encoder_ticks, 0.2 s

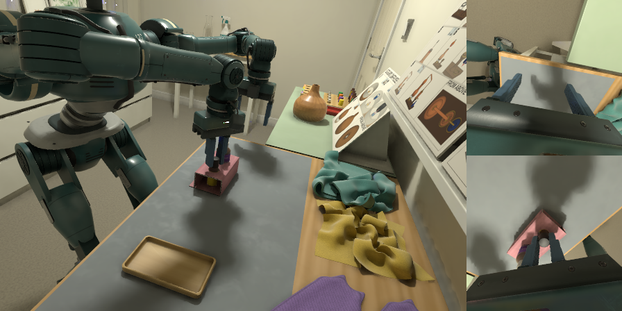R joints 105 11 -102 89 -75 82 -84, 442 12 74, 0 0 -100, -34 -94 0, 20. L joints 107 70 -98 121 -81 94 -24, 373 294 92, 0 0 -100, 97 26 0, 87. Torso joints 254. Base. Camera 778 -489 412, -44 77 -47, 82 55 14
3242,2176,893,3064,1193,2982,1087,20,3263,2844,933,3428,1124,3115,1775,87,254,0,0,2048

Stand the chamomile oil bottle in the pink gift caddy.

3242,2176,893,3063,1194,2982,1086,42,3263,2844,933,3428,1124,3115,1775,87,254,0,0,2048
